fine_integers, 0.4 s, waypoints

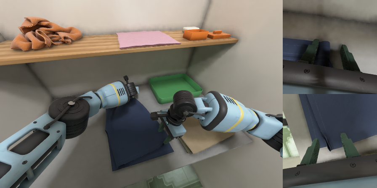R 409 -117 866, -5 20 -98, 97 25 0, 49. L 779 49 824, 73 6 -68, 9 -100 0, 50. Base. Head -3 42. Camera 196 -4 1322, 74 -4 -67, -5 -100 0
40884,-11725,86625,-18175,-23469,-1935,4920,77893,4948,82448,-28399,-1222,-12506,4987,0,0,0,-509,7341

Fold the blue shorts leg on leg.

39758,-12072,86391,-17461,-24006,-1786,4920,78017,4473,82457,-28400,-1219,-12536,4983,-13,-5,-4,-526,7342
